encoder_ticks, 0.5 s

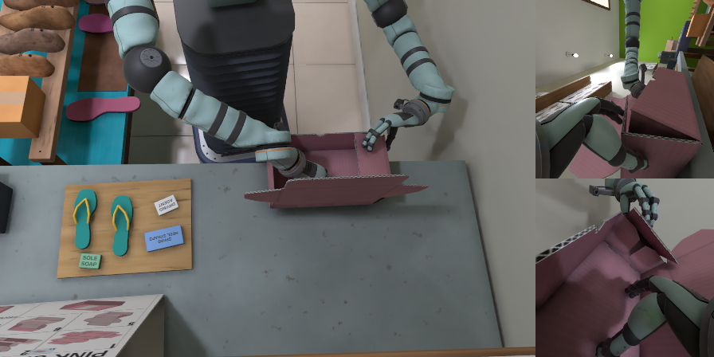R joints 89 17 -94 61 106 -35 1, 550 105 13, 5 0 -100, 40 92 2, 81, tips 13 -9 102, 18 89 104, 3 90 105. L joints 16 35 5 86 142 -73 -86, 516 263 80, 64 -58 -51, 2 68 -74, 67, tips 12 -1 104, 18 -85 104, 3 -77 105. Torso joints 263. Base. Camera 857 -96 981, -33 10 -94, 18 98 4
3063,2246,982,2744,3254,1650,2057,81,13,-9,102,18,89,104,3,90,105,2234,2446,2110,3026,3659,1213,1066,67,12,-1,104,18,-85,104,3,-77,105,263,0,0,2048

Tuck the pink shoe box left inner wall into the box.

3052,2231,982,2722,3266,1636,2044,71,17,-6,103,18,89,104,4,82,107,2236,2446,2109,3022,3659,1212,1065,61,12,-2,105,18,-74,105,4,-77,106,262,0,0,2048
